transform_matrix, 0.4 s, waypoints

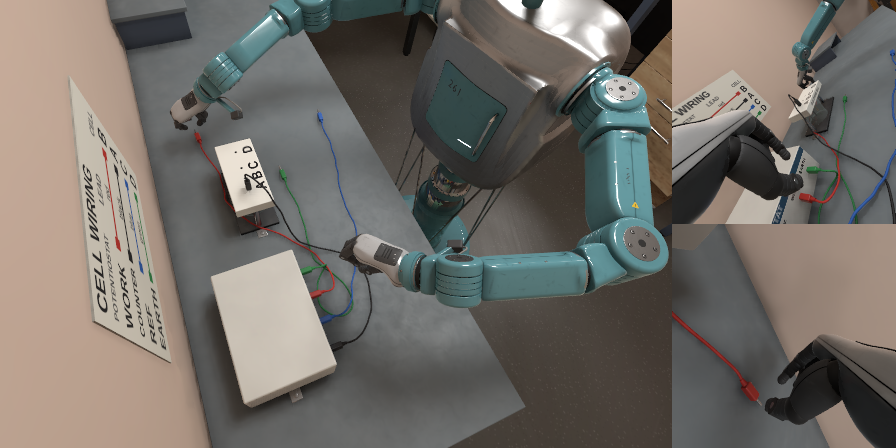R 685 -436 937, -7 -40 -92, 99 -17 0, 13, tips 15 27 124, 15 67 125, 7 43 74. L 597 175 1046, 15 -30 -94, -42 84 -34, 13, tips 15 -27 125, 15 -66 125, 7 -44 74. Base. Camera 832 374 1711, -33 -38 -87, -81 58 6
right matrix: 0.156 0.985 -0.066 0.685 0.902 -0.170 -0.397 -0.436 -0.403 0.002 -0.915 0.937; gripper: 0.013; thumb: 0.015 0.027 0.124; index: 0.015 0.067 0.125; middle: 0.007 0.043 0.074
left matrix: -0.896 -0.417 0.154 0.597 -0.445 0.842 -0.305 0.175 -0.003 -0.342 -0.940 1.046; gripper: 0.013; thumb: 0.015 -0.027 0.125; index: 0.015 -0.066 0.125; middle: 0.007 -0.044 0.074
base: 0.000 0.000 0.000

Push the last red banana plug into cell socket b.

right matrix: 0.156 0.986 -0.064 0.686 0.902 -0.169 -0.397 -0.432 -0.402 0.004 -0.916 0.929; index: 0.015 0.066 0.125; middle: 0.007 0.044 0.073
left matrix: -0.896 -0.417 0.154 0.597 -0.444 0.842 -0.305 0.175 -0.003 -0.342 -0.940 1.046
